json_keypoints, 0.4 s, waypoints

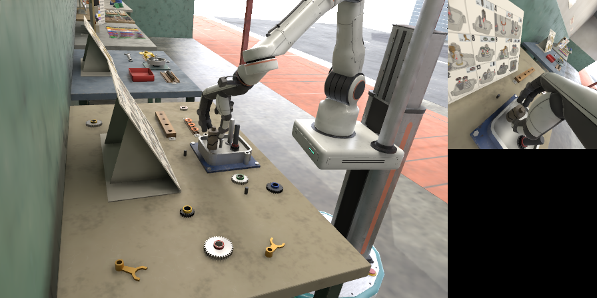R 558 136 100, 2 -1 -100, 51 -86 2, 44, tips 21 33 177, 33 99 178, 9 99 178, -14 58 92, -31 57 82. Base. Camera 725 1117 534, -18 -87 -45, -98 16 9
{"arm": {"points": [555.2, 137.6, 219.9, 541.3, 163.7, 99.2, 573.9, 108.2, 100.6], "thumb": [21.3, 33.3, 176.9], "index": [33.5, 99.0, 178.4], "middle": [8.8, 99.1, 178.1], "ring": [-14.5, 57.6, 91.8], "little": [-30.6, 56.5, 82.0]}, "base": [0.0, 0.0, 0.000]}

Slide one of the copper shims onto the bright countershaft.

{"arm": {"points": [561.9, 109.2, 285.4, 541.7, 133.2, 165.2, 584.2, 85.0, 165.6], "thumb": [21.3, 32.9, 176.9], "index": [33.4, 98.9, 178.5], "middle": [8.8, 99.0, 178.1], "ring": [-14.5, 57.7, 93.4], "little": [-30.0, 55.6, 84.3]}}
